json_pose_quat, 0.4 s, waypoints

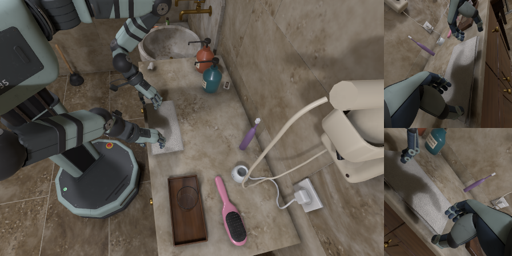R 414 155 49, 2 2 -100, 70 71 3, 50, tips 12 8 105, 18 71 106, 4 71 105, -10 71 102. L 286 297 48, 3 0 -100, -99 -16 -3, 49, tips 13 -9 105, 18 -70 105, 4 -71 105, -11 -72 102. Camera 698 -86 737, -24 48 -84, 84 54 7
{"right": {"position": [0.414, 0.155, 0.049], "rotation": [0.006, 0.378, 0.926, 0.013], "gripper": 0.050, "thumb": [0.012, 0.008, 0.105], "index": [0.018, 0.071, 0.106], "middle": [0.004, 0.071, 0.105], "ring": [-0.010, 0.071, 0.102]}, "left": {"position": [0.286, 0.297, 0.048], "rotation": [0.011, -0.761, 0.649, -0.010], "gripper": 0.049, "thumb": [0.013, -0.009, 0.105], "index": [0.018, -0.070, 0.105], "middle": [0.004, -0.071, 0.105], "ring": [-0.011, -0.072, 0.102]}}

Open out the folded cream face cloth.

{"right": {"position": [0.413, 0.164, 0.039], "rotation": [0.007, 0.377, 0.926, 0.014], "thumb": [0.013, 0.008, 0.105]}, "left": {"position": [0.271, 0.306, 0.038], "rotation": [0.013, -0.761, 0.649, -0.011], "gripper": 0.050, "thumb": [0.013, -0.008, 0.105], "index": [0.018, -0.071, 0.105]}}
